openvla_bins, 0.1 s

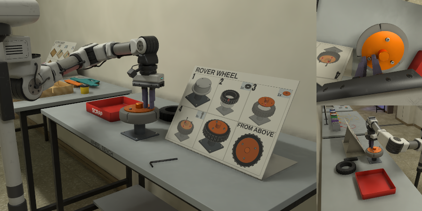R -36 -1 1254, 1 97 25, -88 -11 45, 16. Base. Camera 438, 0 -97 -25

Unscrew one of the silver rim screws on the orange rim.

128 128 128 128 172 140 36 128 128 128
